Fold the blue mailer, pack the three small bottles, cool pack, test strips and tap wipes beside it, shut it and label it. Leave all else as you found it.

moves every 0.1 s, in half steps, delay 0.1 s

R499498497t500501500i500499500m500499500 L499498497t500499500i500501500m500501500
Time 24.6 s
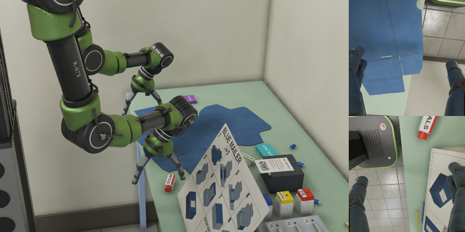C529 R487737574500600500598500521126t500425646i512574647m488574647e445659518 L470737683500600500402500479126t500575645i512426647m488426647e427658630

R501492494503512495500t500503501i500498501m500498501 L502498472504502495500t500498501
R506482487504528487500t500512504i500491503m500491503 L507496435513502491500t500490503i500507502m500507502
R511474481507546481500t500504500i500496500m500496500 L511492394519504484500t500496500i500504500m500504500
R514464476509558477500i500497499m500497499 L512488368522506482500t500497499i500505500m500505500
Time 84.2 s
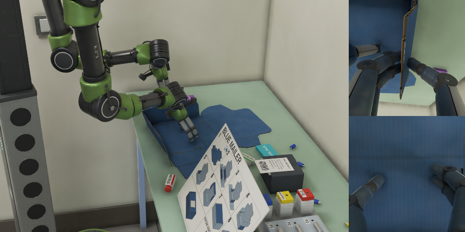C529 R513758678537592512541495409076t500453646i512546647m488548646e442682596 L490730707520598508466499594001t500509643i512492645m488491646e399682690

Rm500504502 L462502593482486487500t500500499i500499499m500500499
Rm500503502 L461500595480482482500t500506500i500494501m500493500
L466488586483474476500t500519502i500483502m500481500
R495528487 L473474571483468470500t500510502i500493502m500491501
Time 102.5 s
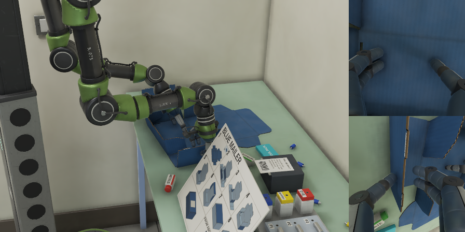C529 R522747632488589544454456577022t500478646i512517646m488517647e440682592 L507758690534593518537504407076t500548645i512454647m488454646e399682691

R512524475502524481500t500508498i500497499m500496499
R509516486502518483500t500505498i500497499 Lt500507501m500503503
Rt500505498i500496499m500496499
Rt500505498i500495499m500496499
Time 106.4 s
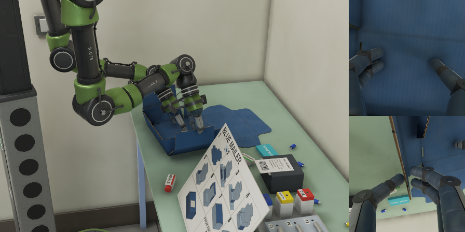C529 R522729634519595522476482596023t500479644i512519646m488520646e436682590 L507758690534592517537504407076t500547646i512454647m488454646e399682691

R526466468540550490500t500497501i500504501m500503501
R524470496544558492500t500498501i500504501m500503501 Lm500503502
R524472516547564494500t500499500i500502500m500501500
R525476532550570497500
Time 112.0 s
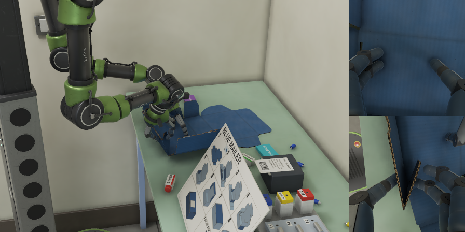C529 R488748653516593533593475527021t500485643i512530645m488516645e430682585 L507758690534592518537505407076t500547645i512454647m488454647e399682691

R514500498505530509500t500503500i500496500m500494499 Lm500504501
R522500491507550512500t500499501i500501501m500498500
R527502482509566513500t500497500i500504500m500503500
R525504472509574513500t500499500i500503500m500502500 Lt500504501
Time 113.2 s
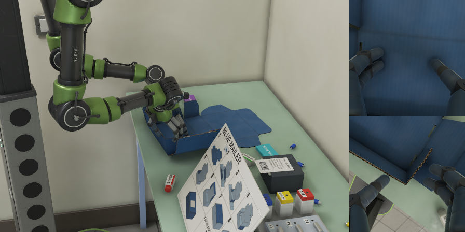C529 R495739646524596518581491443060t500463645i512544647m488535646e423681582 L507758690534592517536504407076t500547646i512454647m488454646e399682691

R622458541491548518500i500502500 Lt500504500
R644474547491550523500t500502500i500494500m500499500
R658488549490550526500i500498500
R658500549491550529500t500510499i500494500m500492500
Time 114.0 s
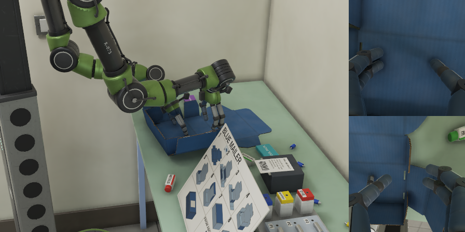C529 R536735659503600501545500411050t500467645i512536647m488533646e463678603 L507758690534593518537504407076t500547645i512454647m488454646e399682691

R556556518493520514500t500503500i500497500m500497500
R525562508495512511500t500509501i500488500m500490500
R508560502497504505500t500503501i500488500m500491500 Lt500503501
R500550500t500511500i500488500m500489500
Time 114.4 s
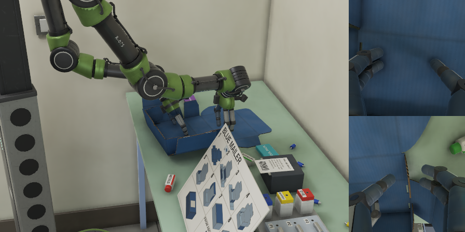C529 R544745662493600497534500406033t500475645i512527647m488524646e479669611 L507758690534593518537504407076t500547645i512454647m488454646e399682691

R497536501t500505500i500488500m500494500 Lm500505503
R496524503t500505500i500495500m500496500
Rt500504500i500495500m500496500
Rt500505500i500495500m500496500
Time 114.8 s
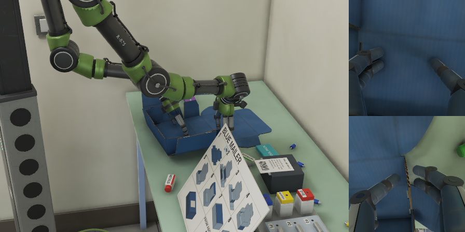C529 R544749662493600497534500406019t500482645i512518647m488517646e480669611 L507758690533593518537505407076t500547646i512454647m488454647e399682691

Rt500505500m500496500
Rt500505500i500495500m500496500 Lm500506502
Rt500505500i500495500m500496500
Rt500505500i500495500m500496500 Lm500506501
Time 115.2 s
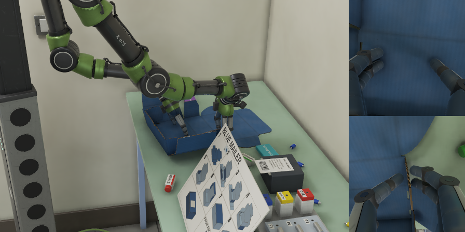C529 R544749662493600497535500406007t500488645i512512647m488513646e480669611 L507758690533593518537505407076t500547646i512454647m488454647e399682691

Rt500505500i500495500m500496500
Rt500505500i500495500m500496500
Rt500502500i500499500m500496500
Rt500502499i500497499m500499500
Rt500512494i500489495m500491496
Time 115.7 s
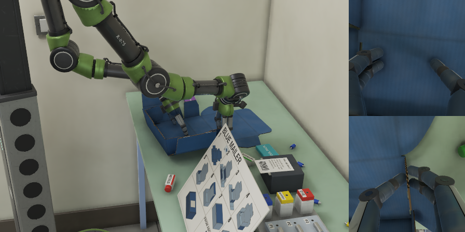C529 R544749662493600497535500406000t500492646i512509647m488509647e480669611 L507758690534593518537504407076t500547646i512454647m488454647e399682691

Rt500522487i500482491m500484492
Rt500526484i500478489m500480490
Rt500524485i500479489m500481490
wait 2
Ri500479489
hold
R502498501
hold
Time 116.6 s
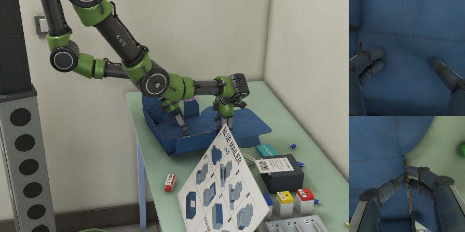C529 R544750662493600497535500406000t500494644i512508647m488508646e480669611 L507758690534593518537504407076t500547646i512454647m488454647e399682691

hold
hold
R499496502503500495500
R495490502505500489500 Lm500507501
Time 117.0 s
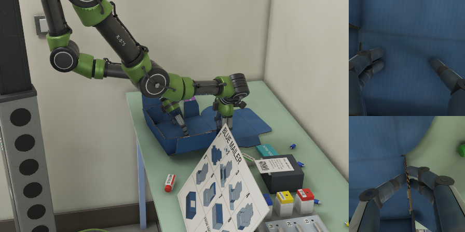C529 R543749662493600497535500406000t500494644i512508647m488508646e479669611 L507758690534593518537504407076t500547646i512454647m488454647e399682691

R487484498508500484500
R480480495508500479500
R471476491509500476500
R463474489508500473500
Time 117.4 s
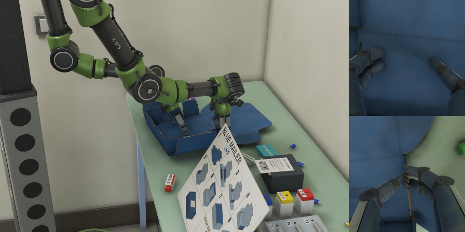C529 R541747661502600501534500406000t500494644i512507646m488508646e469675607 L507758690534593517537504407076t500547646i512454647m488454646e399682691

R455476487506502469500 Lm500507502
R449480487505506467500
R442484488502510463500
R436490489500516462500
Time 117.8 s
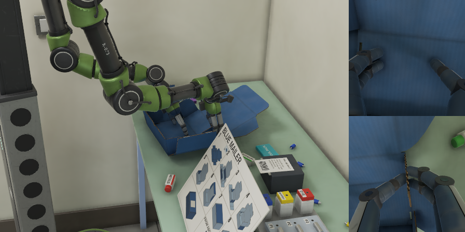C529 R536744659521598504532497405000t500494644i512507646m488508646e452681599 L507758690533593517536504407076t500547646i512454647m488454646e399682691

R435498493498522462500t500523486m500480489
R436506494499528464500
R439512497501532465500
R443518499506534469500
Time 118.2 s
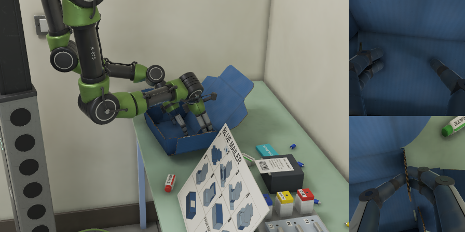C529 R527743658542591500519491402000t500494644i512507646m488508646e436682590 L507758690534593517536504407076t500547646i512454647m488454646e399682691

R448520502509534476500
R455522505514532480500
R467520509519530489500 Lm500508502
R476518513521528497500 L495532502502500501500
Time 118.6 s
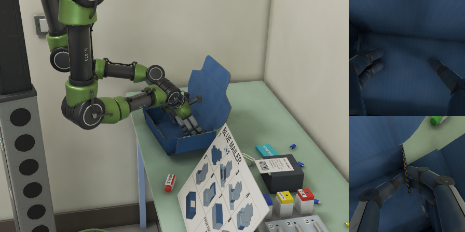C529 R521745658554584496501494400000t500494644i512506646m488508646e431682584 L507758690534593517536504407076t500547646i512454647m488453646e399682691

R485514513521526503500 L493532501503500499500
R489514513519522507500i500481491m500479488 Lm500508502
R493518510515518511500 L495534502
R496522509514514513500
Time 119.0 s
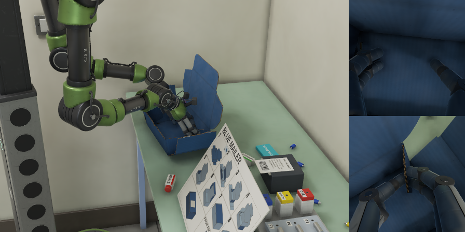C529 R518747660556583497485506401000t500493645i512506645m488508646e430682583 L507758690535592518537505407076t500547646i512454647m488454647e398682691

R497526505513512515500
R498530504512510517500i500482492 L495528502
R500530500511510519500 L492508503
R503528499511510519500 L489482504498504504500t500501500m500504501
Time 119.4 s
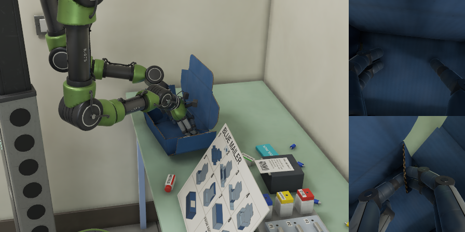C529 R518748661551586500478513403000t500493645i512506645m488508646e430682583 L507758690535592519537505407076t500548646i512454647m488454647e398682691

R503524499505508513500t500525485i500481491m500481490 L480450508499512502500t500493500i500505500m500504500
R501524498497504507500 L475418515504522497500t500484499i500511500m500508499
R499524497486500498500 L460400527507534495500t500474496i500519498m500515497
R498524499479498492500 L448398539512542494500t500500499i500501500m500499499
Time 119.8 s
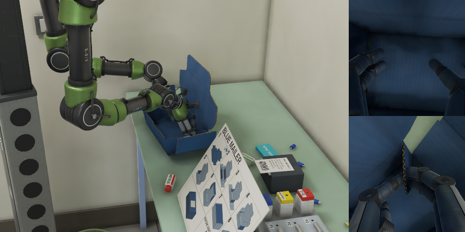C529 R518748662547588500474514405000t500493644i512506644m488507646e431682584 L503750691536592517530506405060t500539646i512461647m488462647e392682690

R498526499473496487500 L434402555514548494500
R498526499472496484500 L426406567519550493500t500508502i500496501m500496501
R499524497476498486500 L416418577521550492500t500503501i500498500m500498500
R498520499483502490500 L410432586523550493500t500499500i500501500m500501500
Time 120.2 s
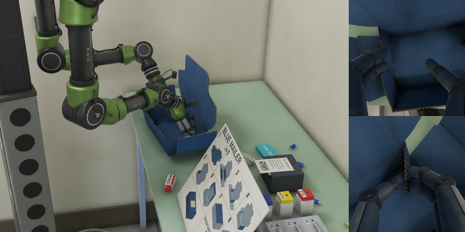C529 R518749662555583489476504403000t500494644i512507645m488507645e433682585 L493734700544589513505513401061t500540645i512462647m488461647e383682688

R499520497490504493500 L408454589524546496500t500499500m500501500
R500520496494506495500 L409474592523544498500t500497500i500502500m500503500
L413500589520540501500t500495500i500504500m500504500
L418522583516538503500t500497500i500503500
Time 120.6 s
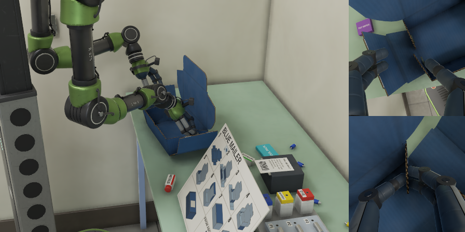C529 R518749662559579484474500403000t500494644i512508645m488507645e434682586 L479726714550586512480525405058t500538645i512463647m488463646e378681684

R498520495497502501500 L430542568512536503500t500495500i500504500m500504500
L443556550507536503500t500489498i500509499m500509499
L462564524504538502500t500501500i500501500m500501500
L478566500500538500500t500504500
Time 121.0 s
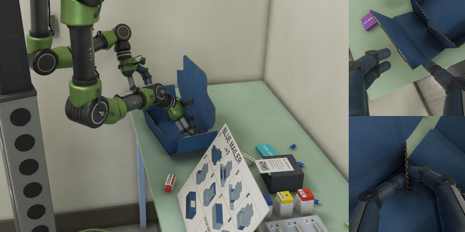C529 R518749662560578483473499404000t500494644i512508645m488507645e434682586 L468733724552585506461530413043t500529645i512469646m488469646e379681682

L491548491498528499500t500506501
L497528492i500498500
L500510496500506500500m500499500
hold
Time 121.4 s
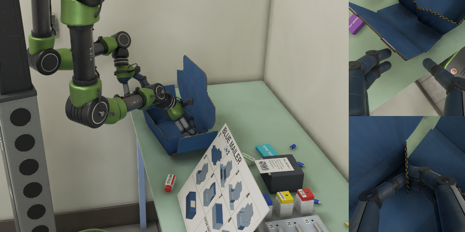C529 R518749662560578483473499404000t500494644i512508645m488507645e434682586 L466740723553585498449530419051t500535645i512467647m488467646e380682682

hold
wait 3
L501500503
hold
hold
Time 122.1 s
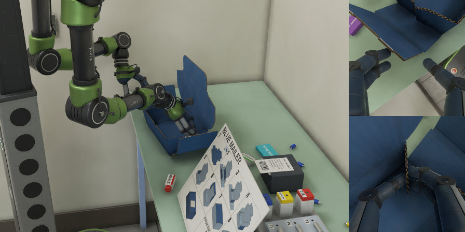C529 R518749662560578483473499404000t500494644i512508645m488507645e434682586 L466740723553585498448530420052t500535646i512466647m488466646e380682682

L500502500
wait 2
L502508492504514502500t500497500i500502500m500502500
L503514484510528503500t500494499i500505500m500504500
L504508478518542500500t500498500i500502500m500502500
